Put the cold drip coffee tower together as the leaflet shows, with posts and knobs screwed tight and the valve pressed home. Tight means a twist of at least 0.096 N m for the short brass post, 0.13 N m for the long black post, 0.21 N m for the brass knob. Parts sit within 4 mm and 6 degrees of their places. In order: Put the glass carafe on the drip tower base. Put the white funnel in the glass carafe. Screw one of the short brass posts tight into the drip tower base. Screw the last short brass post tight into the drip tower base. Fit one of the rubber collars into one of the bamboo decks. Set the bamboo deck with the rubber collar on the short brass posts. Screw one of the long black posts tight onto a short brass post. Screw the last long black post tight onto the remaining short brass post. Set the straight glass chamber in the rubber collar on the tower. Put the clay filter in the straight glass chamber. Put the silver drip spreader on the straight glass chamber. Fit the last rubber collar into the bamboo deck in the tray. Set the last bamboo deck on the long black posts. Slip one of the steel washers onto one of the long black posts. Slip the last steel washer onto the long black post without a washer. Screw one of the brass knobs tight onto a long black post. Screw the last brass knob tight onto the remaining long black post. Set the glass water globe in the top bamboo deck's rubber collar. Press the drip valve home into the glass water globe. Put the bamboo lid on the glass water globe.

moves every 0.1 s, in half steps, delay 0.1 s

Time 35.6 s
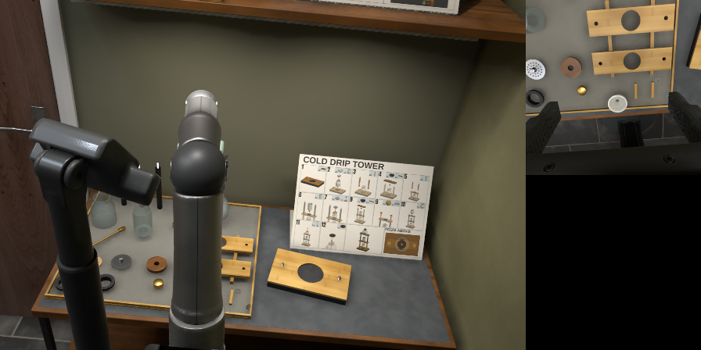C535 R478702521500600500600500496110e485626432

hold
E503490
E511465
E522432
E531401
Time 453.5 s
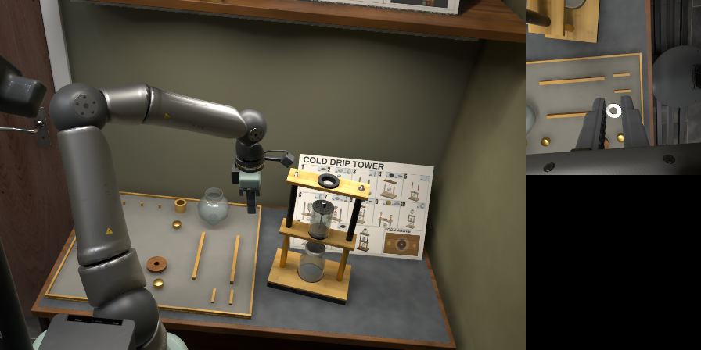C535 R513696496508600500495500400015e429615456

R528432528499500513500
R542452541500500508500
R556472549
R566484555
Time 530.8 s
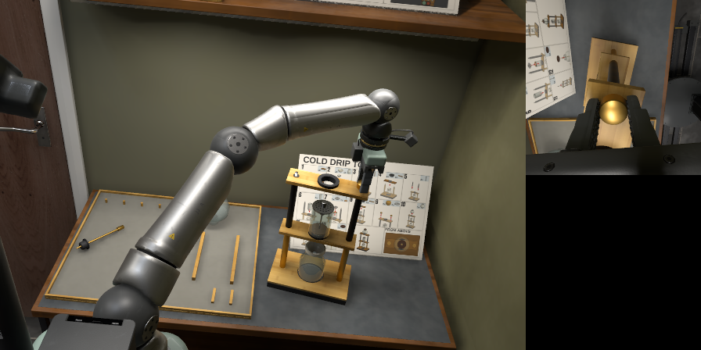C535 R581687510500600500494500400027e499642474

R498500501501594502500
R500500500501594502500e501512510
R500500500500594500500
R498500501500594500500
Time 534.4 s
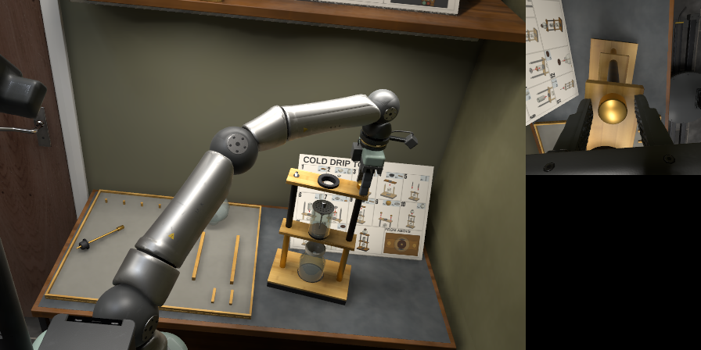C535 R581687510500600500506500400042e499641474

R500500500500400500500
R500500500500398500500
R500500500500398500500e502494493
R500500500499400498500
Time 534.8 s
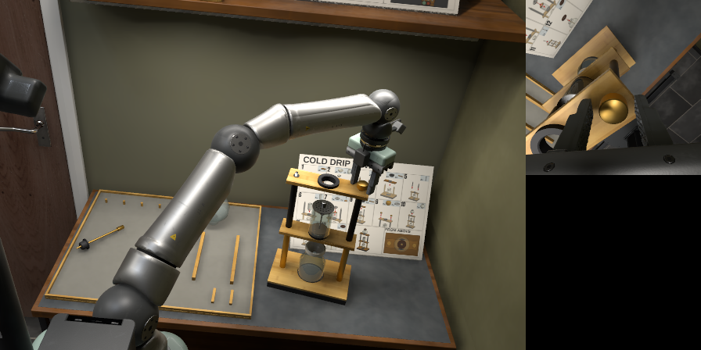C535 R581687510499600500567501426042e500639472

R500500500499400498500
R500498500500400500500
R500500500500400500500
R500500500500400500500e502494491
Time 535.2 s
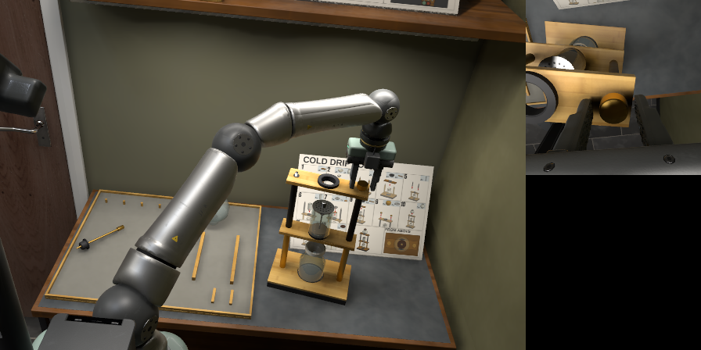C535 R581687510500600500600500493042e500637470

R500500500500400500500
R500500500500400500500
R500498500500400500500
R500500500500400500500
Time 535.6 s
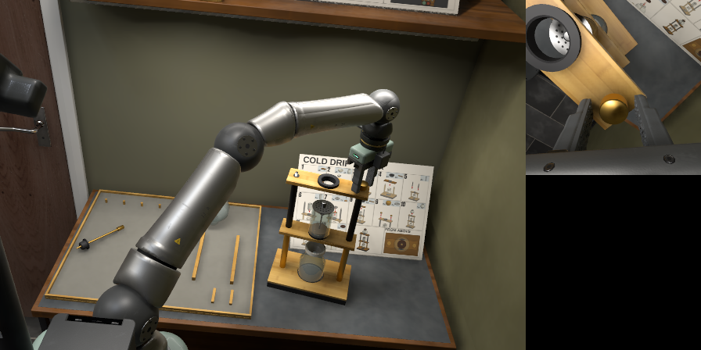C535 R581687510500600500570500571042e501635467

R501502502500400500500e502494493
R500500500500404500500
R500500500500422500500
R500498500502444499500
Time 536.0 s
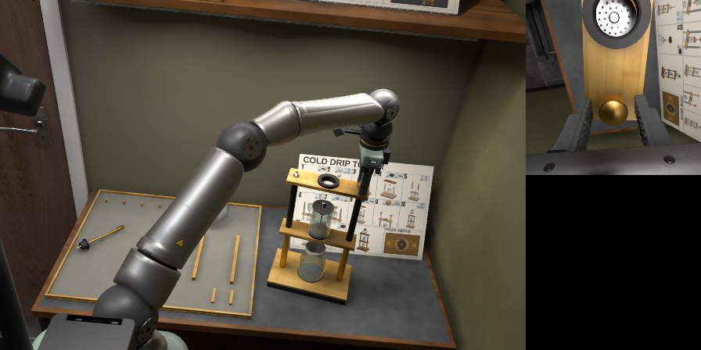C535 R581687510500600500505500600042e503634465

R500498500502470499500
R500500500
hold
R500502500500500500500
R500500500
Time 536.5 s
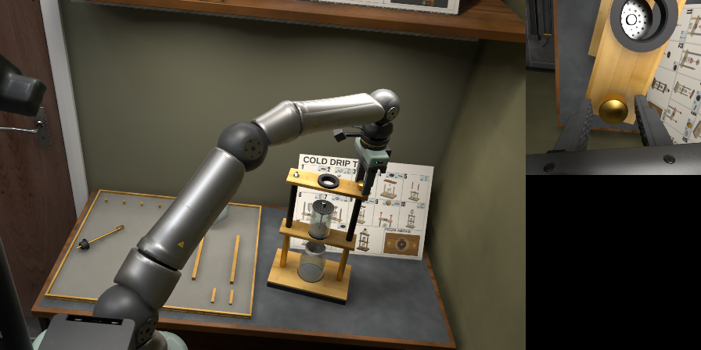C535 R581687510500600500485500599042e503633464

R500500500500500500493
hold
R500500500500500500493
hold
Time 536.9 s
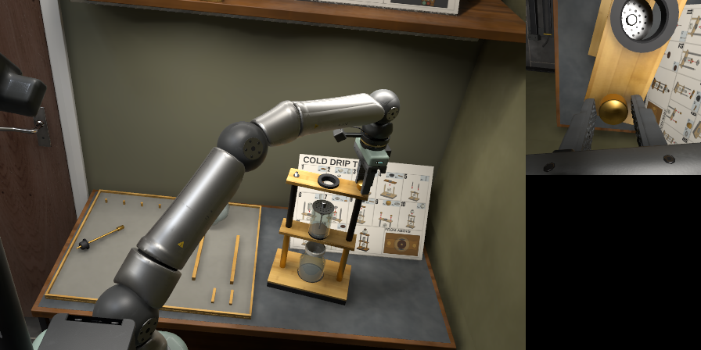C535 R581687510500600500485500599028e503633464

R500500500500500500493
hold
R500500500500500500493
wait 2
R500500500500520500500
R500500500500544500500
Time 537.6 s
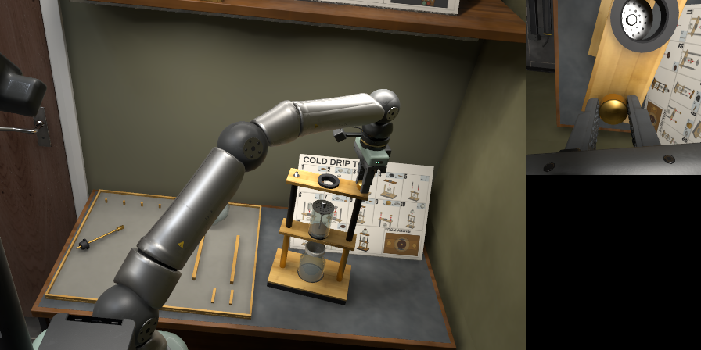C535 R581687510500600500485500599028e503633464

R500500500500568500500e493510512
R499500498500584500500
R500500500498592501500
R500500500498594501500
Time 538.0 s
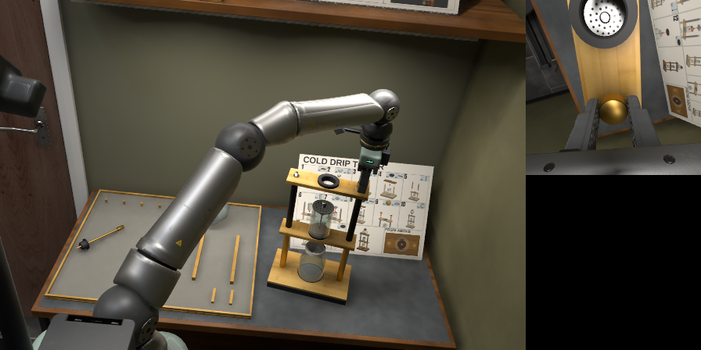C535 R581687510500600500532499595028e502634466

R500500500498594501500
R499500498500594500500
R499500498500594500500e493512514
R500502500500594500500
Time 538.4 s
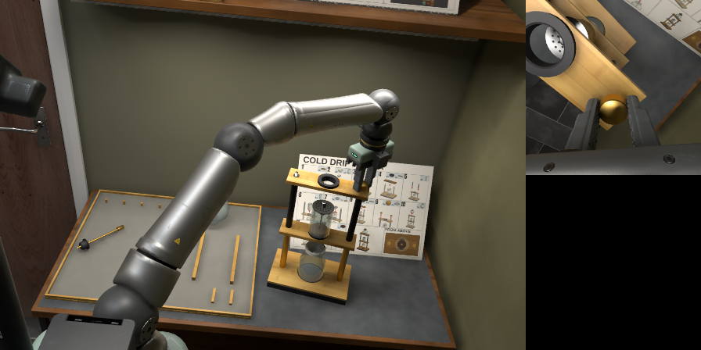C535 R581687510500600500587500550028e501635468

R500502500498594501500
R499500498500594500500
R499500498500596500500
R500502500501596502500e497512513
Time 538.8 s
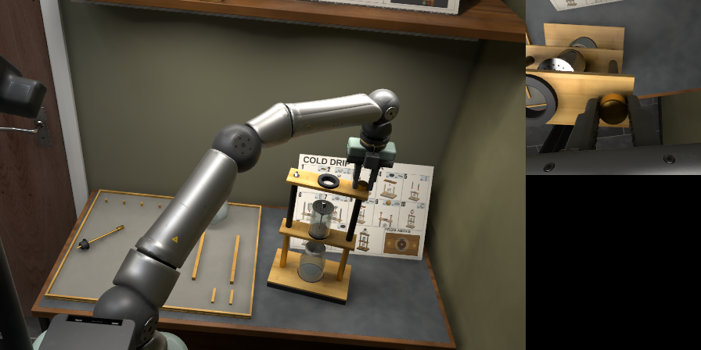C535 R581687510500600500598500481028e500638470

R500502500500594500500
R501502502500592500500
R500502500500576500500
R500502500500554500500
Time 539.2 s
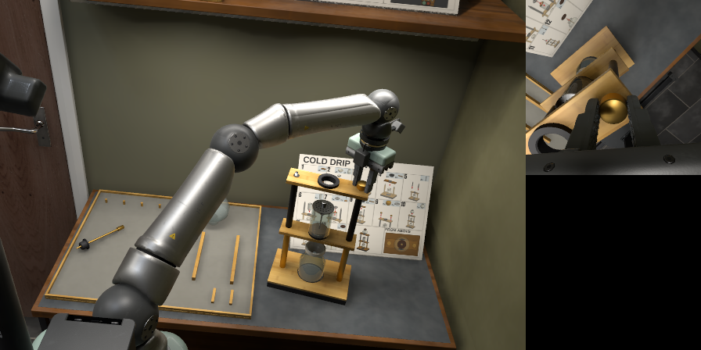C535 R581687510500600500562500422027e499639472

R500502500500530500500
hold
hold
hold
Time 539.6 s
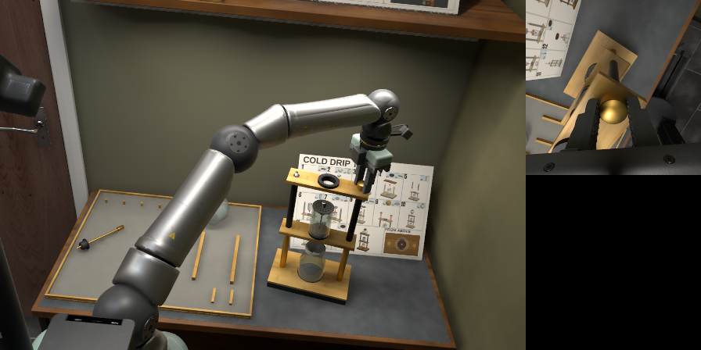C535 R581687510500600500540500408027e499640473

hold
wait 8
R500500500500520500500
R500502500500544500500e500512506
R500502500500568500500
